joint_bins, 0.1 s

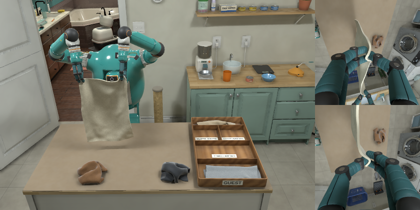R joints 122 45 -59 59 94 -106 45, 580 -112 1259, 26 12 -96, 97 -2 26, 0, tips 0 -5 146, 12 5 148, -12 5 146. L joints 123 45 -61 58 -85 105 44, 582 108 1261, 26 -12 -96, 97 1 26, 0, tips 0 7 143, 12 -8 145, -12 -6 144. Torso joints 464. Base. Camera 2008 299 1878, -87 0 -48, 1 100 -3

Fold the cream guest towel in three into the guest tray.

128 128 128 128 128 128 128 0 128 128 128 128 128 128 128 128 128 128 128 128 128 128 128 128 0 128 128 128 128 128 128 128 128 128 128 129 138 128
